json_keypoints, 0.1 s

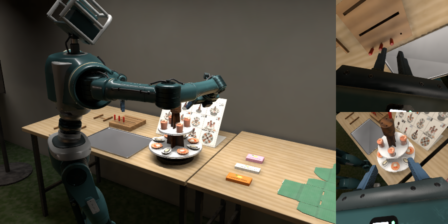R 521 -199 1110, 0 76 -65, 100 0 0, 75. L 391 530 891, -1 0 -100, -13 -99 1, 27. Base. Camera -198 -1381 1543, 41 85 -32, 90 -44 0
{"right": {"points": [520.7, -291.1, 1187.0, 473.2, -199.3, 1109.7, 568.2, -199.6, 1109.4]}, "left": {"points": [391.7, 530.8, 1011.5, 387.5, 507.1, 891.6, 393.6, 553.5, 891.4]}, "base": [0.0, 0.0, 0.000]}

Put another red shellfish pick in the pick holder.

{"right": {"points": [520.7, -291.1, 1186.9, 473.1, -199.3, 1109.6, 568.1, -199.6, 1109.3]}, "left": {"points": [392.2, 531.6, 993.5, 388.3, 508.2, 873.6, 394.4, 554.6, 873.4]}, "base": [0.1, 0.0, -0.001]}
